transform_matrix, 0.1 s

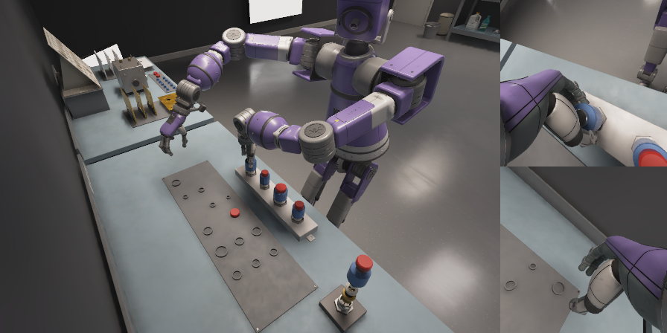R 592 -300 161, -1 0 -100, 98 17 -1, 50, tips 15 14 124, 24 80 126, 7 79 126, -10 40 66. L 350 -144 79, 19 28 -94, 51 79 34, 44, tips 15 -16 124, 24 -75 125, 6 -75 125, -10 -42 56. Base. Camera 814 573 789, -41 -64 -65, -83 55 -2
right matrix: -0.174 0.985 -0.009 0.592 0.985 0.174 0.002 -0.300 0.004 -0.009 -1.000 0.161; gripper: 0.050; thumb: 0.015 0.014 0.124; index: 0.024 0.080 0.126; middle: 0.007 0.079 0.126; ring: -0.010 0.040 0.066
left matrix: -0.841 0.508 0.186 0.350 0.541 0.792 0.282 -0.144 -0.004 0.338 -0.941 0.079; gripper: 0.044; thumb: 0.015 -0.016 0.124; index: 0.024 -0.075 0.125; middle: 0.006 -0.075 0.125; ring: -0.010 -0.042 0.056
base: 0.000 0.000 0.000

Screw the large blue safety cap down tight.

right matrix: -0.174 0.985 -0.008 0.592 0.985 0.174 0.002 -0.300 0.004 -0.008 -1.000 0.162; middle: 0.007 0.080 0.126; ring: -0.010 0.040 0.065
left matrix: -0.470 0.828 0.307 0.350 0.883 0.441 0.161 -0.144 -0.002 0.347 -0.938 0.079; gripper: 0.029; thumb: 0.014 -0.028 0.123; index: 0.023 -0.069 0.124; middle: 0.006 -0.069 0.124; ring: -0.010 -0.042 0.057
